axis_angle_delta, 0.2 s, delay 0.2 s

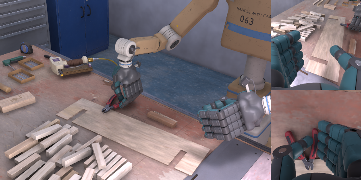R 544 -401 31, 0 0 -100, -5 100 0, 11, tips 0 -21 180, 43 16 183, 14 16 183, -14 16 183, -43 15 183. L 677 106 232, 42 -82 -39, -89 -45 0, 72, tips 0 51 181, 43 -47 184, 14 -47 184, -14 -47 184, -43 -47 184. Camera 1590 529 886, -67 -55 -50, -65 76 3

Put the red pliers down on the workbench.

right position: -2.2 -0.1 0.2; rotation: -0.99 -0.15 0.03 0.1; gripper: 0.0; thumb: 0.0 2.1 -0.9; index: 0.0 -0.9 -0.4; middle: 0.0 -0.9 -0.4; ring: 0.0 -0.9 -0.4; little: 0.0 -0.9 -0.3
left position: 0.0 0.0 0.0; gripper: 7.3; thumb: 0.0 0.1 0.0; index: 0.0 0.0 0.0; middle: 0.0 0.0 0.0; ring: 0.0 0.0 0.0; little: 0.0 0.0 0.0
